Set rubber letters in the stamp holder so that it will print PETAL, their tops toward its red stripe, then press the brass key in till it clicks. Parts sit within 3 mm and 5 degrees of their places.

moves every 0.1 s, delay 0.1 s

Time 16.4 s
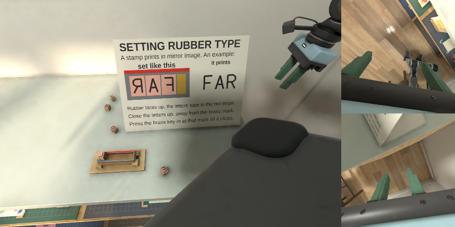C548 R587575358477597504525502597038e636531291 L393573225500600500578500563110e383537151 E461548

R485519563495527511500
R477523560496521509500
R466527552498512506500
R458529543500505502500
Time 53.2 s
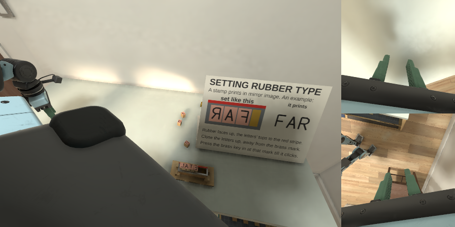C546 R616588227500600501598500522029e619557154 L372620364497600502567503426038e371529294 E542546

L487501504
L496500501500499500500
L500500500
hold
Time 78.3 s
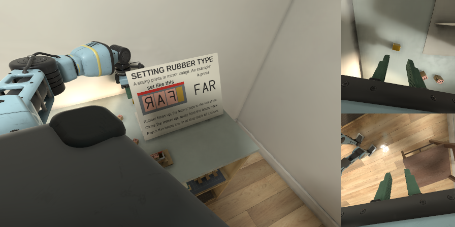C546 R616588228500600501598500522029e619557154 L448630409500600500526500403038e414558341 E542546

L502510502
L501504501
hold
hold
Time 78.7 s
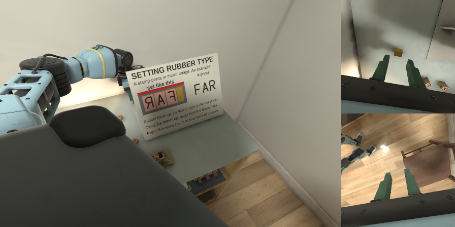C546 R616588228500600501598500522029e619557154 L448632410500600500525500403038e416558342 E542546

hold
L501506500
L501512501
L501516501
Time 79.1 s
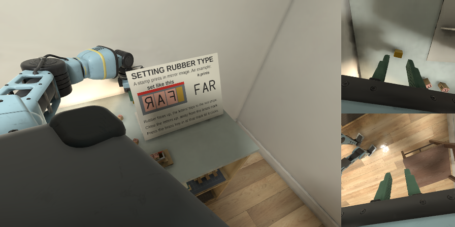C546 R616588228500600501598500522029e619557154 L449635410500600500525500403038e417560342 E542546

L500515501500501500490
L500512500
L500506500500500500500
L500503500
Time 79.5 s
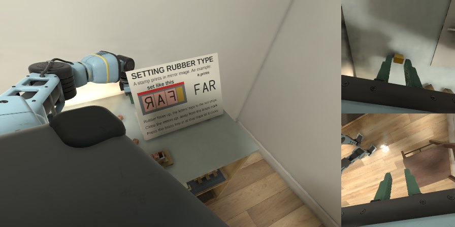C546 R616588228500600501598500522029e619557154 L449640410500600500525500403028e419562343 E542546

L500501500
hold
L500500500500500500472
hold
hold
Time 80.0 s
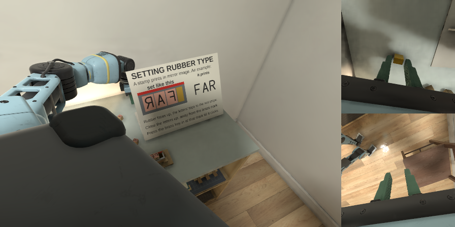C546 R616588228500600501598500522029e619557154 L449640410500600500525500403027e419562343 E542546

hold
hold
hold
L500485498
L498470495500502500500
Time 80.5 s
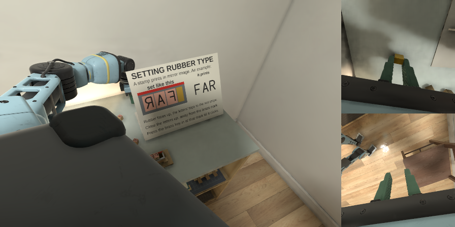C546 R616588228500600501598500522029e619557154 L449640410500600500525500403019e419562343 E542546

L489463484500507500500
L481467472499515500500
L473472462499526500500
L471477455499535500500
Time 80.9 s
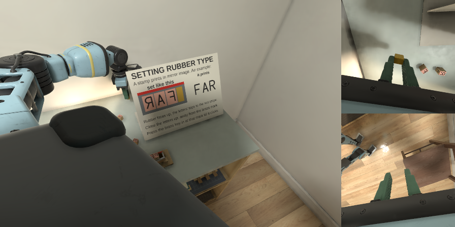C546 R616588228500600501598500522029e619557154 L442624399500600500502500400019e402552335 E542546

L475480449499541500500
L483481446499544499500
L495481445499545500500
L507482445499544500500e477486473
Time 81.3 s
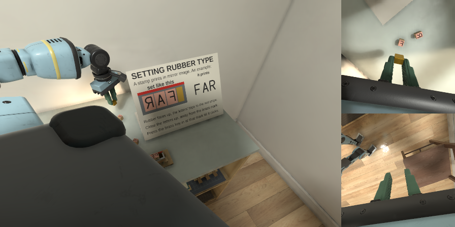C546 R616588228500600501598500522029e619557154 L434615377500600501443501418019e385541321 E542546

L516484446499544500500e484491479
L522485449499544500500
L529489451499545500500
L536493453499545500500
